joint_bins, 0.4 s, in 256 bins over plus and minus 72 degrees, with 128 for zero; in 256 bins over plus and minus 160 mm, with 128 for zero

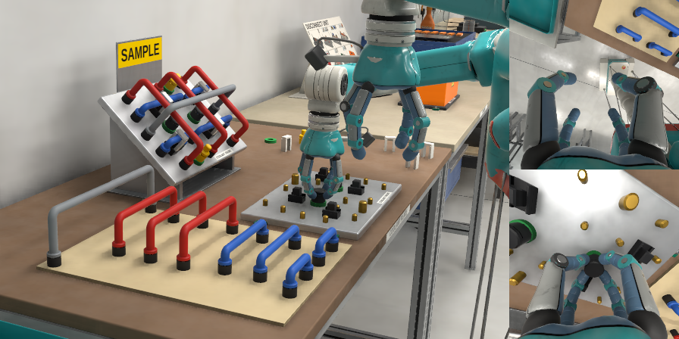R joints 63 46 -59 107 76 -96 21, 435 -182 39, 0 -1 -100, 67 74 0, 24, tips 0 -18 122, 18 0 123, 0 19 123, -19 0 123. L joints 99 80 -73 113 -67 96 10, 398 299 254, 0 -1 -100, 71 -71 0, 70, tips 0 42 123, 41 0 123, 0 -41 123, -41 0 123. Torso joints 437. Base. Camera 543 1217 477, 1 -96 -27, -100 -2 3

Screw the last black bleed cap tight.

128 128 128 128 128 128 128 75 128 121 129 136 128 129 128 136 129 120 128 129 128 128 128 128 128 128 128 141 128 128 128 128 128 128 128 128 128 128 128 128 128 128 128 128
